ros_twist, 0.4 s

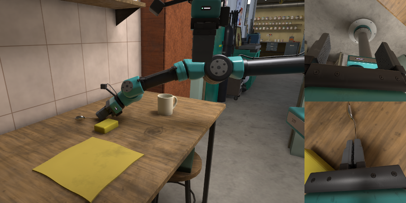R 993 -113 28, 78 31 -55, 38 -93 1, 2. L 573 247 344, 0 0 -100, 0 -100 0, 94. Camera 596 718 382, 17 -94 -31, -98 -18 0

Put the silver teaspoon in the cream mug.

right_twist: {linear: {x: 0.000, y: 0.000, z: 0.045}, angular: {x: 0.00, y: 0.00, z: 0.00}}
right_gripper: {position: 0.004}
left_twist: {linear: {x: 0.000, y: 0.000, z: 0.000}, angular: {x: 0.00, y: 0.00, z: 0.00}}
left_gripper: {position: 0.094}
